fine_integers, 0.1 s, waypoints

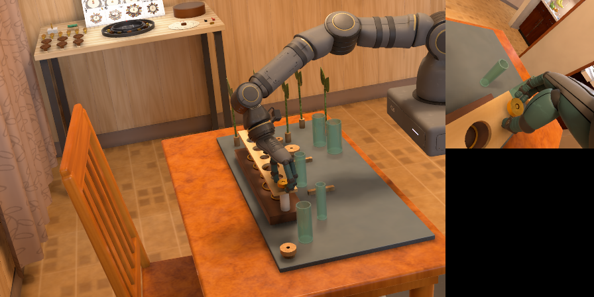R 531 194 113, 0 0 -100, -42 91 0, 40, tips 13 13 105, 18 65 106, 3 66 106. Base. Camera 752 1483 845, -6 -90 -43, -99 12 -11
53130,19429,11267,-6835,30661,41,4001,1256,1321,10472,1758,6546,10561,312,6619,10563,0,0,0

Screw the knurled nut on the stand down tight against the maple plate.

53204,19515,11305,-6692,30678,25,3874,1265,1419,10471,1757,6392,10560,313,6467,10565,56,57,-1
